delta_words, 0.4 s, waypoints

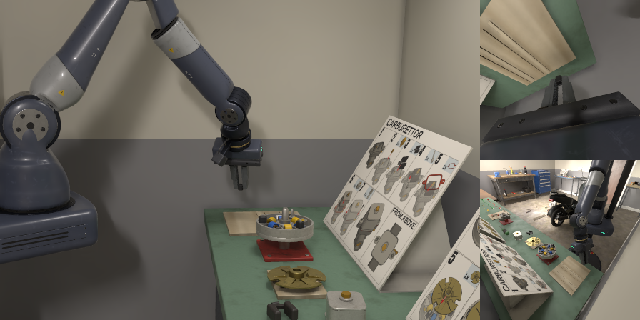R 9 362 1487, 9 89 45, -98 0 19, 12. Camera 1276, 0 20 98, 100 -2 0

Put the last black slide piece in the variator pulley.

R right 85 up 20 near 138 cw 9 close 5
